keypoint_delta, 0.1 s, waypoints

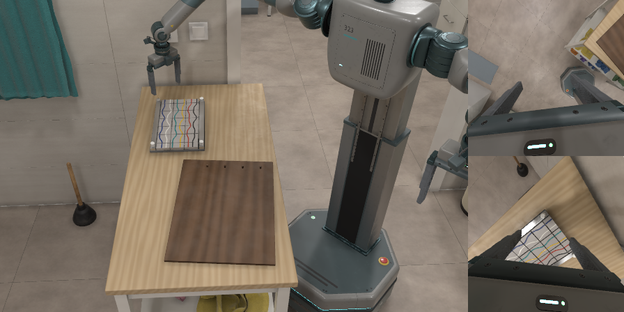R -306 1135 1814, -1 100 1, 70 0 72, 128. L 482 784 725, 0 100 0, -73 0 68, 128. Base. Camera 1262, 0 65 76, 100 0 0

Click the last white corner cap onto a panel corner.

R540473481500501496506500503 L499500499500500501500501501 B500500500
